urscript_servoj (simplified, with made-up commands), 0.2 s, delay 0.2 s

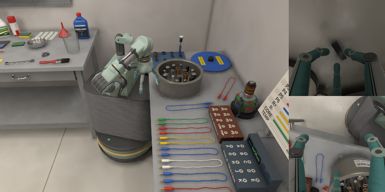R joints 166 51 -118 98 -111 161 67, 289 -318 985, 0 0 -100, 0 100 0, 142, tips 0 -82 147, 71 41 147, -71 41 147. L joints 1 42 -62 54 -135 29 -2, 162 435 49, 0 0 -100, 97 -24 0, 43, tips 0 30 146, 26 -14 146, -25 -15 146. Torso joints 8. Base. Camera 576 -1293 1707, -23 75 -63, 96 27 -2
right: servoj([2.8910, 0.8833, -2.0518, 1.7089, -1.9397, 2.8127, 1.1669])
right: rq_move(0)
right: set_thumb([0.000, -0.082, 0.147])
right: set_index([0.071, 0.041, 0.147])
right: set_middle([-0.071, 0.041, 0.147])
left: servoj([0.0165, 0.7372, -1.0769, 0.9399, -2.3560, 0.4976, -0.0405])
left: rq_move(178)
left: set_thumb([0.000, 0.030, 0.146])
left: set_index([0.026, -0.014, 0.146])
left: set_middle([-0.025, -0.015, 0.146])
set_torso([0.008])
set_base([0.000, 0.000, 0.0000])

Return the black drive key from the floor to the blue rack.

left: servoj([0.0566, 0.6490, -1.1018, 0.7432, -2.1494, 0.4240, -0.2355])
left: rq_move(177)
left: set_thumb([0.000, 0.030, 0.147])
left: set_index([0.026, -0.015, 0.146])
left: set_middle([-0.026, -0.015, 0.146])
